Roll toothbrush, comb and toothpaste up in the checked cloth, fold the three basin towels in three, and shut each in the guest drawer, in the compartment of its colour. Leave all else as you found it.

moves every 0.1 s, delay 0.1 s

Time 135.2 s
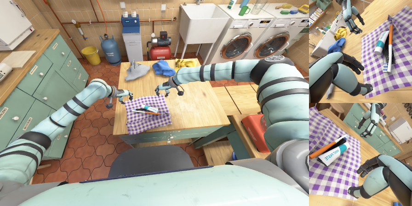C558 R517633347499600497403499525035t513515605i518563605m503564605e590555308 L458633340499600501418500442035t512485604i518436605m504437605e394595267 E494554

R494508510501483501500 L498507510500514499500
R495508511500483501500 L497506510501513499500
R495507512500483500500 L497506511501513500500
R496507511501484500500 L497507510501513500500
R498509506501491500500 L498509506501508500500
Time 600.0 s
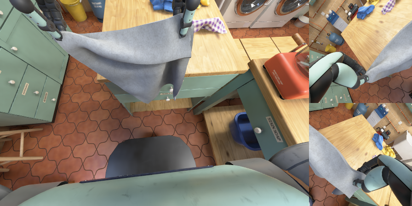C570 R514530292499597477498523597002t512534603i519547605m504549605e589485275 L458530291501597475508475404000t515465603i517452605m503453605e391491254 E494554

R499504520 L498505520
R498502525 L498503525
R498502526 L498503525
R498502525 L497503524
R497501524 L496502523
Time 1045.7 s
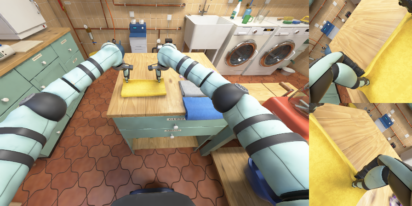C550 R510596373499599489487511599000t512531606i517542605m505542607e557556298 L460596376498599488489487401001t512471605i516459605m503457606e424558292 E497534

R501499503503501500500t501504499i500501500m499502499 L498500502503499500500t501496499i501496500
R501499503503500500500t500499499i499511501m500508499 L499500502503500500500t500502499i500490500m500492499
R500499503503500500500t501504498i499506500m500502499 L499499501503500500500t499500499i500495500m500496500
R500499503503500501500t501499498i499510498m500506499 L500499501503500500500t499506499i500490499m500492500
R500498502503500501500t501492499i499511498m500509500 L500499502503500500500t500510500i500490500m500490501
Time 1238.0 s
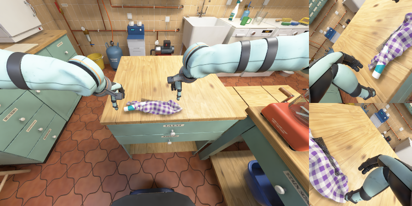C550 R527580329499599487492513599058t513504605i518574605m504574605e594517283 L462581321498600492487492401054t513494605i517428606m503427606e395515272 E497534

hold
hold
R505503495503501500500i500498500 L501503500501494500500t500501500i500499500
R510509493505502501500t500505500i500496500m500498500 L501509503502489500500t500495500i500503500m500502500
R512511492505503501500t500502500i500497500 L502511505503488500500t500499500i500501500
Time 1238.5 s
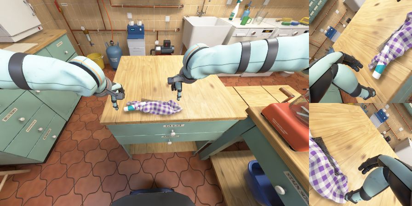C550 R527581328499599488493512599058t513504605i518574605m504574605e595517283 L462582321498600492491492401054t513494605i517428606m503427606e397515273 E497534

R511511492505503500500t500504500i500496500m500495500 L502510505503487501500t500497500i500503500m500505500
R510511491505503500500t500501500i500499500m500499500 L501510504502487501500i500500499m500502500
R511511491505503501500t500504500i500496500m500499500 L501510504503487500500t500493499i500504499m500502499
R511511491506503501500t500501500m500498500 L502510504503487500500t500499500i500501500m500503500
R510509492505503500500t500504500m500495500 L502509503502488500500m500501500
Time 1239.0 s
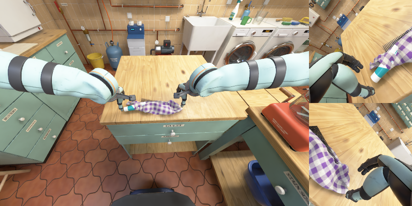C550 R533589324497600498498502600050t513508605i518570605m504571605e601520280 L463589323499600497515497401047t513491605i517430605m503431605e403516278 E497534

R506505495503502500500t500501500m500499500 L502505501502493500500t500490499i500508500m500505500
Rt500506500i500496500m500499500 Lt500498500i500502500m500502500
Rt500499500i500500501 L499499499t500493499i500504499m500503499
Rt500504500i500498500m500497500 Lt500503500i500499500m501500500
Rt499500500i500501500m500498500 Lm500499500
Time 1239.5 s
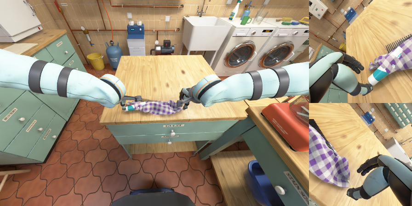C550 R536592323497600504501496600042t513512605i518565605m504569605e603522279 L463592324499600499526499404037t513485604i517435605m503435605e407516281 E497534

Rt500501500 Lm500499500
R499501499t500497500i500504500m500502500 L501500499t500501500m499500500
R498505499 L502504500m500501500
R497507500t500495500i500505500m500504500 L503507501t500498500i500501500
R495507501 L503507500t500499500
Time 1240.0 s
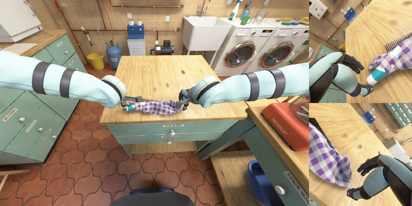C550 R535594323497600504501496600045t513510605i518569605m504569605e603523279 L464594325499600499526499404039t513487604i517435605m503435605e408517282 E497534

R495507501t500495500i500504500m500505500 L503506500500500500500t500498500
R496507500i500503500 L502506500t500494500i500504500m500502500
R497507500 L501506500t500500501i500501500m500501500
R499506500 L501506500t500501500
R500505499 L501505499
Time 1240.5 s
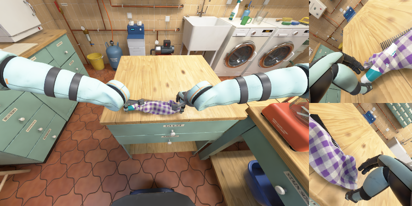C550 R533598324497600504501496600055t513505605i518573605m504574605e601526282 L465598325499600499526499404034t513483605i517437605m503436605e410520284 E497534

R500506499 L500504499
R499506499 L499504499
R499506499 L500505499
R499504498 L500504498
R500501498
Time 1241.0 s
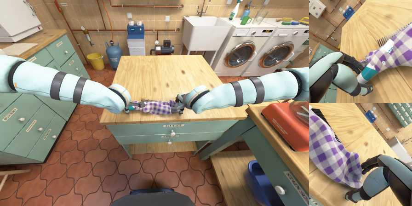C550 R533602324497600504501496600056t513505605i518573605m504574605e600528283 L465602325499600499526499404036t513485604i517436605m503436605e411522285 E497534

hold
R500500499
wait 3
Rt500499499 L499498500
hold
hold
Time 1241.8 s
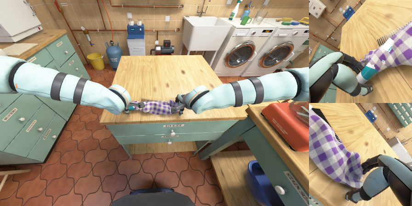C550 R533602324497600503501497600056t512505604i518573605m504574605e600528284 L465602325499600499526499404036t513485604i517436605m503436605e411523285 E497534

Rt501500500
hold
Rt501505501i500497500m500497500 Lt500497500i500503500m500502500
Rt500506501i500495500m500495500 Li500502500m500501500
Lt501492499i500505499m500502499
Rt500504500i500499500m499500500 Lt500499500i500501500m500500501
Rt501510500i500496500m500499500 Lt500494499i500504499m500502499
Rt501516498i499493499m500497499 Lt499501501i500499501m500501501
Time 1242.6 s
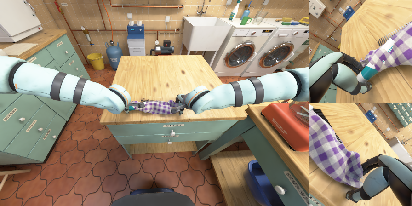C550 R533602324497600503501497600050t512507605i518569605m503570605e600529284 L465602325499600499526499404028t513480604i517440605m504438605e411523285 E497534

Rt501519498i499490499m500495499 Lt500497500i500502500m500501500
Rt501517497i500491499m500494499 Lt500503501i500498501m500501501
Rt500492501i500505501m500501501 Lt500502500m500501500
Rt499485502
Rt499482502
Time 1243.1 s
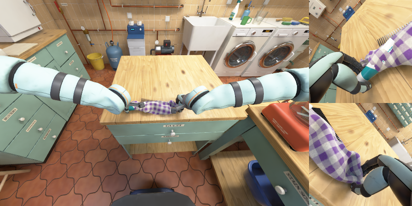C550 R533603324497600504501497600025t513524603i517560605m503565604e600529284 L465602325499600499526499404028t513481605i517440606m504439606e410523285 E497534

Rt499496501i500498500m500499500 Lt500499500i500502500m500501500
Rt500508499i500493499m500497499 Lt500494499i500505499m500502499
Rt501517497i500489498m500495499 Lt500498500i500503500m500502500
Rt501521496i500489498m500494499 Lt500497500i500503500
Lt501493499i500505499m500503500
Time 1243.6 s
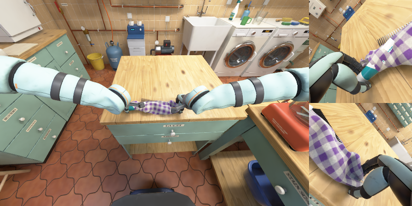C550 R533602324497600503501497600032t513518604i517561605m503565605e600529284 L465602325499600499526499404024t513478604i517443605m504441605e411523285 E497534

Rt500506499i500496500 Lt500499500i500502500m500501500
Rt500502500i500497500m500497500 Lt500494499i500505499m500503500
Rt500505499i500495499m500496499 Lt501489497i500508498m500504499
Rt501506499i500494499m500496500 Lt501485496i500510497m500505498
Rt501507498m500496500
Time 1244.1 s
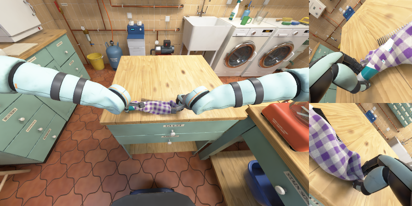C550 R533603324497600504501496600011t513532602i517552604m503559604e600529284 L465602325499600499526499404019t513476604i517446605m504443605e410523285 E497534

Ri500496499m500496500 Lt501485496i500510497m500506498
Rt500505499i500495499
Rm500497500
Rt500506499i500495499
Rt501507498i500494498m500497500
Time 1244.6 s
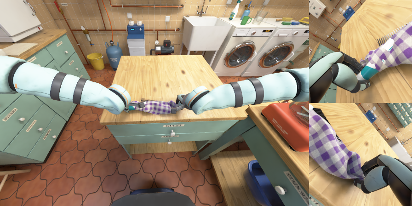C550 R533603324497600504501496600002t514536601i518549604m503554604e600529284 L465602325499600499526499404018t513475604i518446605m503444605e410523285 E497534

Ri499493498
Rt501507497i499492498m500497499
Rt501508497
hold
Ri500492497m500498500
hold
Ri500491497 L496498498
R500498500t501509497m500498499 L493497497
R500497501 L492496497
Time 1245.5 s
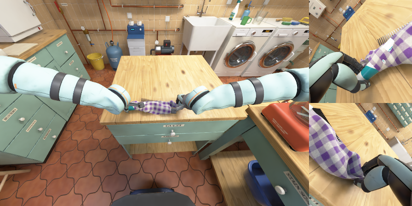C550 R533603324497600504501496600001t513536602i518549604m503551604e600529283 L464602325499600499526499404018t513475604i518446605m503444605e410523285 E497534

R501497501m500497499 L492496498
Rt501510496 L491496498
R501498501i499490497 L492497497
L492497496
R500498500 L491498496
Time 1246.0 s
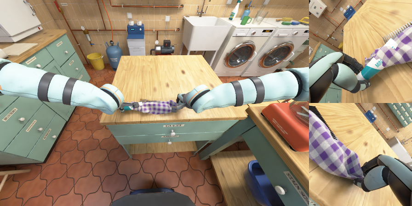C550 R534602325497600504501496600001t514536603i518549605m503550604e600528283 L460600324499600499526499404018t513475604i518446605m503444605e405522282 E497534

R501498500t501511496 L491498496
Rm501497499 L491498496
R501498500i500490496 L491498497
R501498501 L491497497
Rm500496499 L491496496
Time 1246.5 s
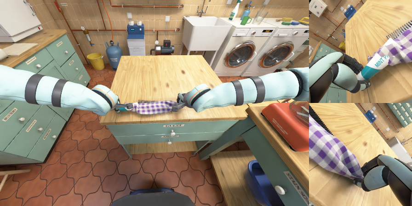C550 R534602325497600504501496600000t514536603i518549605m504550604e601528283 L455600323499600499526499404018t513475604i518447605m503444605e401522279 E497534

R501499500 L492496496
L495498497
Rt501512495i498489496
hold
Rt501512495
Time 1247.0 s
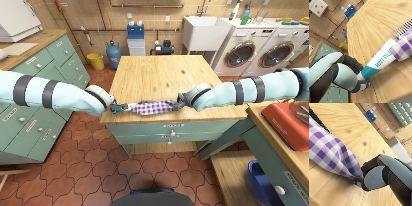C550 R535602326497600504501496600000t514536603i518548605m504549605e601528283 L452599322499600499526499403018t513475604i518446605m503444605e398522277 E497534

hold
L500498499
R502499500 L496498498e500498499
R503499501 L491498497
R504498502 L490498496
R504499502 L490499496
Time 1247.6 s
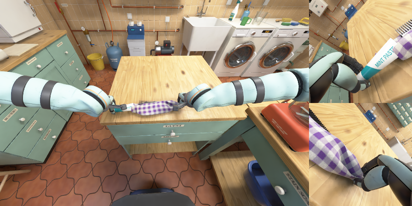C550 R535602327497600504501496600000t513536603i517548605m503550605e601529283 L450600322499600499526499404018t513475604i518446605m503444605e396521276 E497534

R504499502 L491498498
R504499501 L491497498
R504499502 L492495499
R503499503 L493493500
R504498503 L493492501
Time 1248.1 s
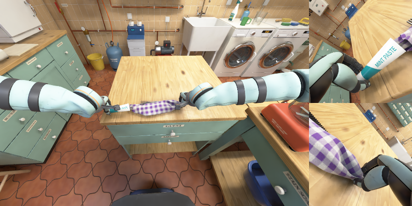C550 R538603328497600504501496600000t513536603i517548605m503550605e603529282 L445599321499600499526499403018t513475604i518447605m503444605e392521272 E497534

R504498503 L494492502
R503499504 L497492506500501500500t502485495i499510497m500505499
R501499505 L499492511500503500500
R500498505 L500492514500504500500
R500498505 L500492514500504500500
